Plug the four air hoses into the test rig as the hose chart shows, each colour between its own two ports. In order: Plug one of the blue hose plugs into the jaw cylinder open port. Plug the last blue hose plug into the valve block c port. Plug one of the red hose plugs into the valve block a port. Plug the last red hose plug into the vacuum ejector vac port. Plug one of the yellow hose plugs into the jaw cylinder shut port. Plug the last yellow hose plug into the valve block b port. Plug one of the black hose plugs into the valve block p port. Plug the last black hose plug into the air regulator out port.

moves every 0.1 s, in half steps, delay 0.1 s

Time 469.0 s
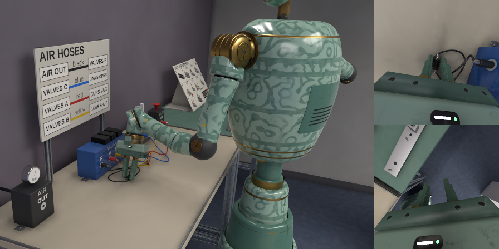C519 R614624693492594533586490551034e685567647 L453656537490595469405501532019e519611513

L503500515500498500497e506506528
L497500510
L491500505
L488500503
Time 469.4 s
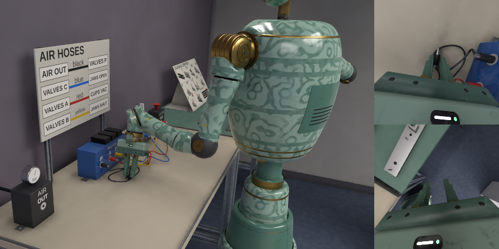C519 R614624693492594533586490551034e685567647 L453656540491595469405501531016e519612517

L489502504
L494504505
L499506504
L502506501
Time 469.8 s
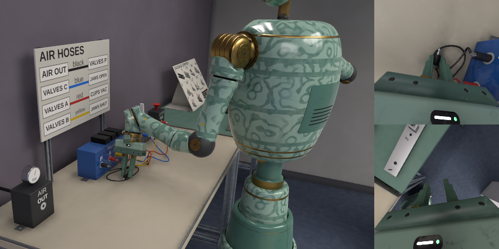C519 R614624693492594533585490551034e685567647 L451657540491595469405501531016e517611518

L502506501
hold
hold
L502504501506502499500
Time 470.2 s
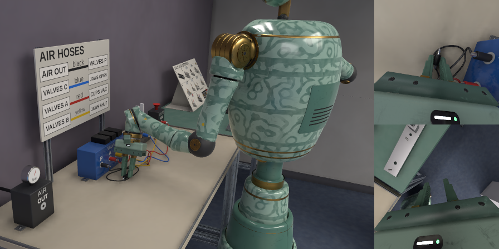C519 R614624693492594533586490551034e685567647 L451657540491595469405501531017e517611518

L500500500510504497492
L500500500507504498492
L500502500503502500493
L500502500500500500493
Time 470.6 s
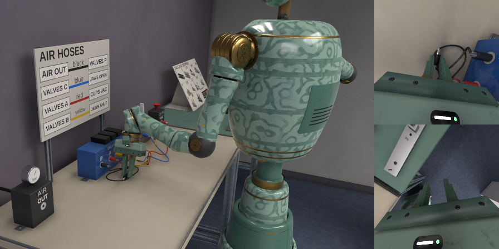C519 R614624693492594533586490551034e685567647 L451657540491596473406501533013e517611516

L501498498500500500493
L501488493501504498500
L498474483500508500500
L496464469500510500500
L496460456500514500500e505496471
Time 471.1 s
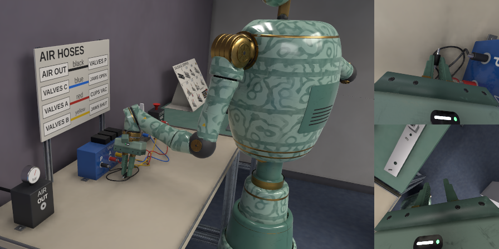C519 R614624693492594533586490551034e685567647 L451653538490596474407501537013e519611515

L494466452500514500500e501494463
L494476455500510500500e501492466
L496488472498506499500
hold
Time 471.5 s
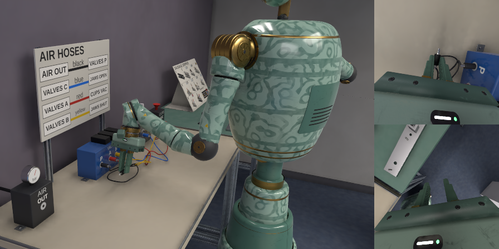C519 R614624693492594533585490551034e685567647 L450646529488596475411501546013e519610508

hold
hold
L490492477498518499500
L478482453498536496500
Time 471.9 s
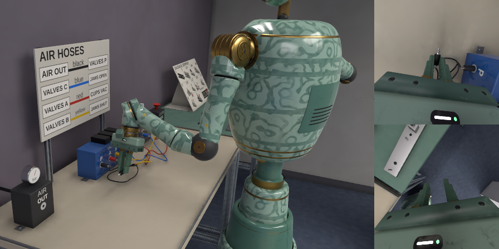C519 R614624693492594533586490551034e685567647 L450646528488596474411501546013e519610508

L472476438496546495500
L469474433494552495500
L466474430494554495500
L463476431494556495500
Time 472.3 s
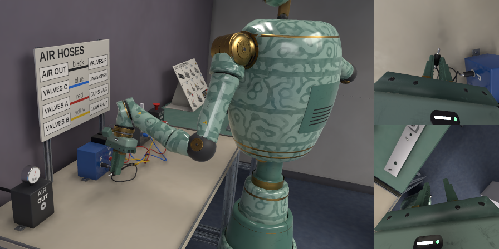C519 R614624693492594533585490551034e685567647 L443641514482595476435507576013e514601489

L463480431492556497500
L463482433494554498500
L467484441494548498500
L474486452494538501500
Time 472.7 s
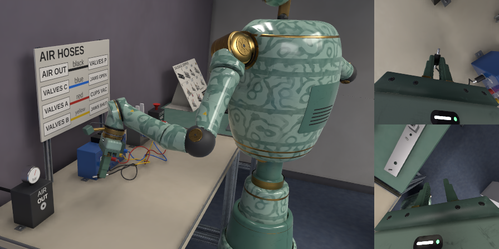C519 R614624693492594533586490551034e685567647 L435637500476595481471512595013e513591476

L485492473497522500500
hold
hold
L500500500
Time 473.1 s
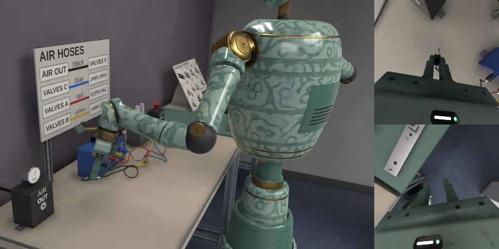C519 R614624693492594533586490551034e685567647 L432636495473595482485514598013e513589474

hold
hold
hold
hold
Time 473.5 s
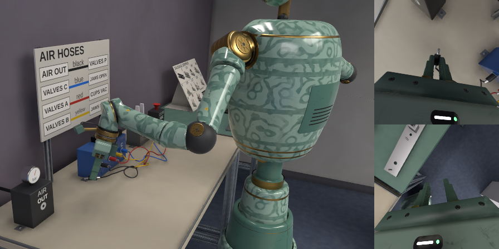C519 R614624693492594533586490551034e685567647 L432636495473595482485514598013e513589474

hold
L486498476497518500500
L470496454494538501500
L461496442494548501500
L461494439493550502500
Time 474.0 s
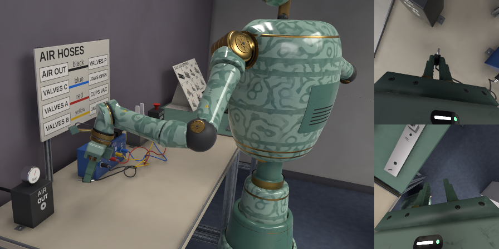C519 R614624693492594533586490551034e685567647 L426635487469594486508517598013e512585470

L468494447493544502500
L475496460495532504500
L484498478498518503500
hold
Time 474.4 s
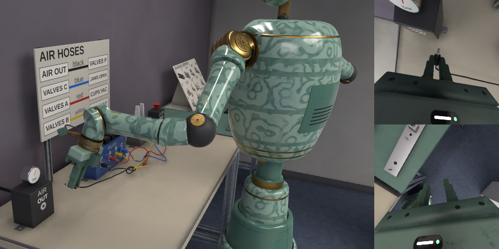C519 R614624693492594533586490551034e685567647 L421635478465593491532521593013e511581467

hold
hold
hold
hold
hold
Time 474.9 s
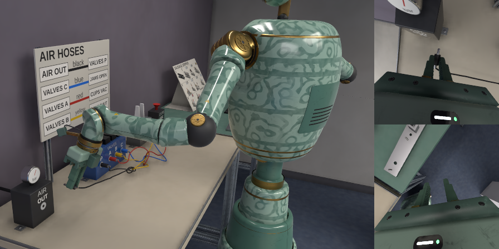C519 R614624693492594533586490551034e685567647 L421635478465593491532521593013e512581467

hold
hold
L490506474
L476516449
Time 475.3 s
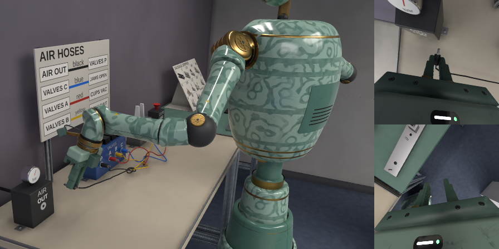C519 R614624693492594533586490551034e685567647 L420635476465593491532521593013e511581467

L472530445499500502500
L473542454
L476542469
L481532482
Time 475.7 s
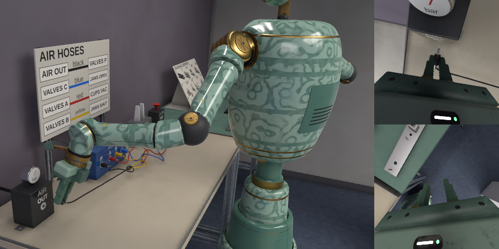C519 R614624693492594533586490551034e685567647 L414643467465593491532521593013e505581470

L484520495
L484510501
L486504502
L486500505
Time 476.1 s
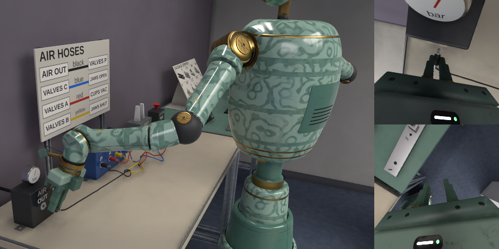C519 R614624693492594533586490551034e685567647 L411646466464593491531521592013e502582472

L485500506
L482500507
hold
hold
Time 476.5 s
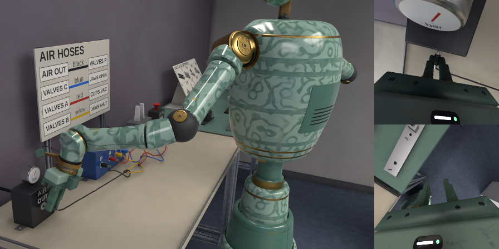C519 R614624693492594533585490551034e685567647 L408646467465593490531522592013e499581474

hold
hold
L485502506
L475502509
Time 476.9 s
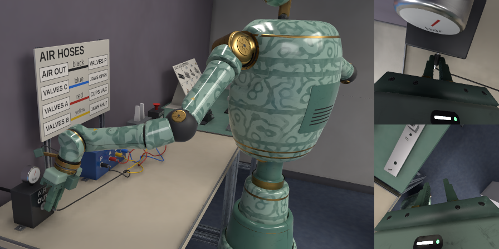C519 R614624693492594533586490551034e685567647 L407646467465593490531522592013e498581475

L474500510
L470500509
L470500509
L473500509
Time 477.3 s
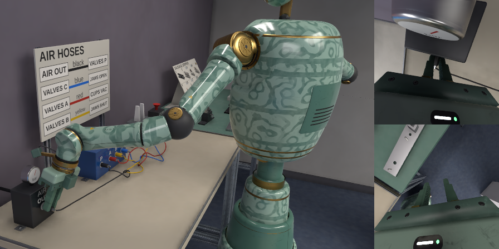C519 R615624693491594533585490551034e685567647 L407646467467594489532522592013e496581476

L482500507
L490500503
L492500504
hold
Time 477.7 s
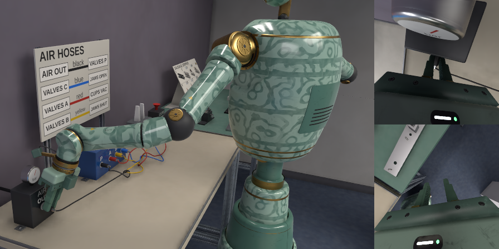C519 R614624693492594533586490551034e685567647 L407646467466593489531522592013e497581475

hold
hold
L492500504518500486500
L494500505535498469500
L488500509528498476500
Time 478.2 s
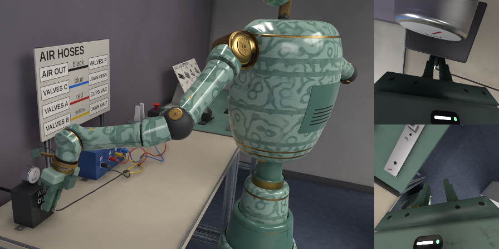C519 R614624693492594533586490551034e685567647 L407646467474597498533510594013e489577479

L480502510
L473502512
L469502514
L469502514
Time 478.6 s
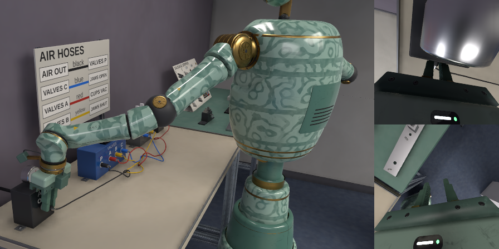C519 R615624693491594533586490551034e685567647 L406646467482598505532501595013e482574484

L477502510504500505500
hold
hold
L485502506
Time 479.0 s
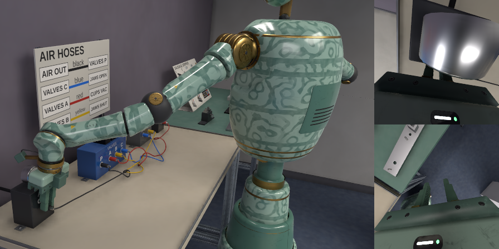C519 R615624693491594533586490551034e685567647 L406646467484599505533500594013e480573485

L498502503
L500502503
hold
hold
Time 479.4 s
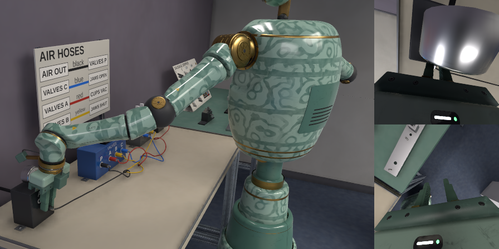C519 R614624693492594533586490551034e685567647 L406646467482598506533501595013e484575482

hold
L498502503502500501516
hold
hold
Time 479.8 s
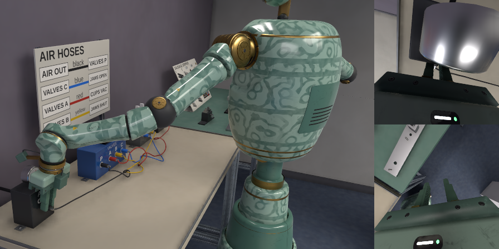C519 R614624693492594533586490551034e685567647 L406646467481598506532501595015e484575482

hold
L502496501
L506476499502500501500
L514450498502500504500
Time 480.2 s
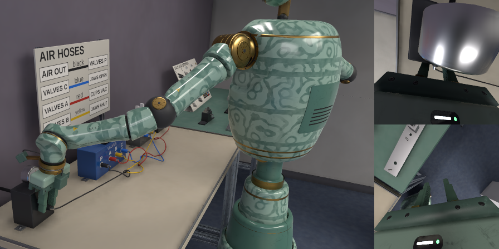C519 R614624693492594533586490551034e685567647 L406646467481598506532500595029e485575482

L530430501502500507500
L549420502504500508505
L566422503505500509500
L576430506504500508500e596514458
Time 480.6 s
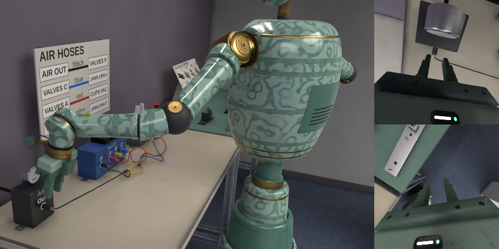C519 R614624693492594533586490551034e685567647 L412632468476597508532500595033e498575470

L579442506504500508500
L578454507504500508500
L567466509504500505500
L551476506503500502500
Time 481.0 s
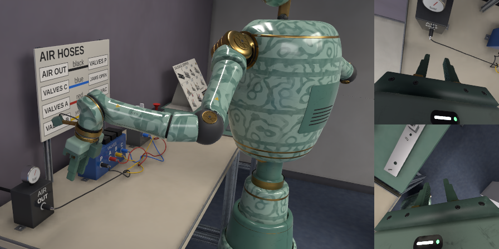C519 R614624693492594533586490551034e685567647 L431618470468594510532501595034e522578462

L529488505
hold
hold
hold
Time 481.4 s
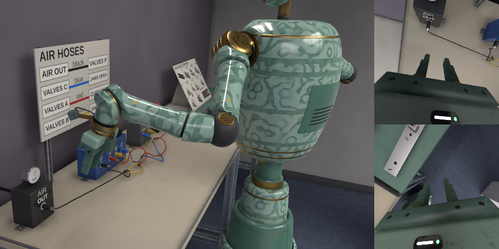C519 R614624693492594533586490551034e685567647 L436616470468594511532500595034e525578461

hold
hold
hold
L501500498
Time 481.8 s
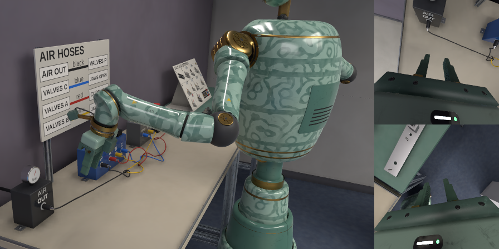C519 R614624693492594533586490551034e685567647 L436616470468594511532500595034e525578461

hold
hold
hold
hold
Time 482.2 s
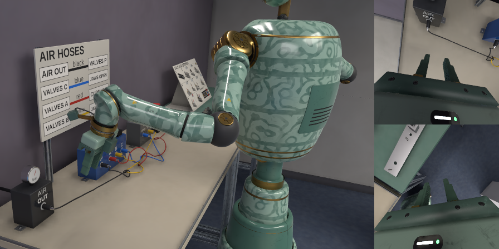C519 R614624693492594533586490551034e685567647 L436616470468594511532500595034e525578461

done
